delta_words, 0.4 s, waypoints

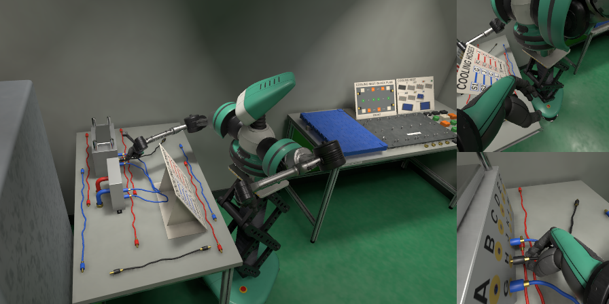R -501 1186 1623, -58 81 -6, 13 17 98, 4, tips 13 30 125, 23 48 125, 5 50 126, -10 40 63, -21 39 57. L 175 951 1008, 40 92 3, 28 -9 -96, 29, tips 15 -25 124, 24 -69 125, 7 -68 125, -10 -40 66, -21 -39 60. Base. Camera 2093, 4 56 83, 100 -8 0

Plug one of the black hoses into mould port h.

R left 6 down 2 near 2 tipaway 0 close 4t502511498i499496499m501496498r500501495l500501497 L right 0 open 1t500500500i500500500m500499500r500500500l500499499 B500500500
